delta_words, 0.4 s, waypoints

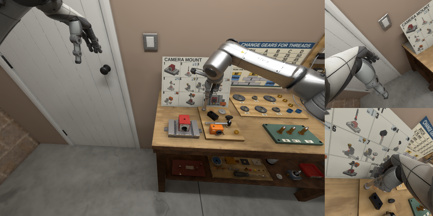R 248 372 550, 0 100 0, 55 0 84, 5, tips 17 40 133, 27 61 135, 6 62 135, -11 43 65. L -262 131 460, 0 100 0, -5 0 -100, 104, tips 9 10 133, 25 -112 135, 7 -113 135, -11 -113 131. Base. Camera 484, 0 64 77, 100 0 0

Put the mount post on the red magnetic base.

R left 5 up 16 near 6 tipaway 0 close 5t501519493i497490496m500491496r500501496 L right 0 tipaway 0
